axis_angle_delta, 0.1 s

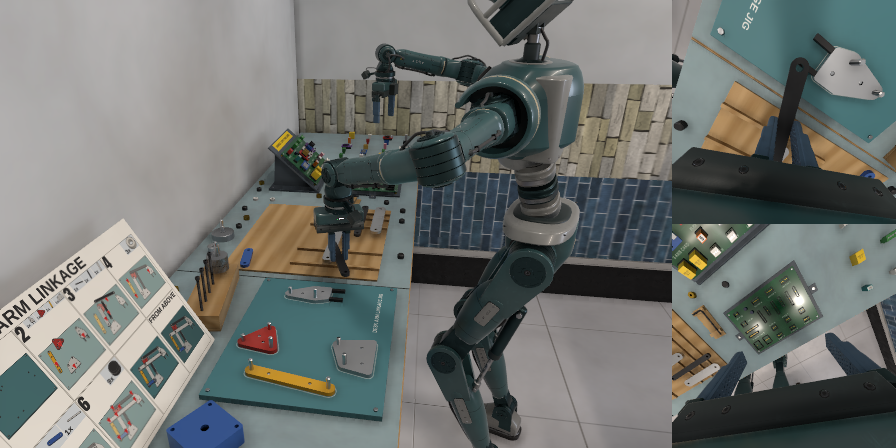R 537 -266 241, 0 0 -100, 0 -100 0, 110. L 333 428 68, 1 0 -100, 76 65 0, 19. Base. Camera -199 1373 652, 45 -79 -42, -87 -49 -1

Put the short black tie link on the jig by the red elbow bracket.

left position: -1.0 4.2 0.0; rotation: 0.01 0.02 1.00 9.5; gripper: 1.2
base: 0.0 0.0 0.0
